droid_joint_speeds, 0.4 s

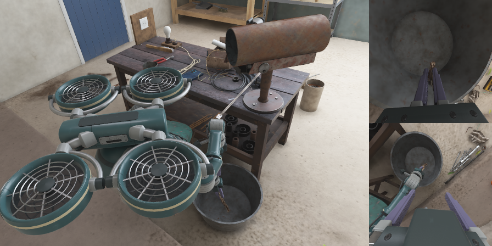R joints 90 6 -78 79 -93 102 -107, 349 2 550, 0 0 -100, 0 -100 0, 80. L joints 41 -6 -69 17 42 -36 -66, 391 79 185, 26 -6 -96, 95 -16 27, 9. Torso joints 110. Camera 198 -719 1421, 3 77 -64, 99 -10 -8

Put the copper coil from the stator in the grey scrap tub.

[-0.01, 0.00, 0.00, 0.00, -0.01, 0.00, 0.00, 0.00, 0.01, -0.06, 0.06, -0.12, -0.01, 0.04, -0.07, 0.98, -0.035]
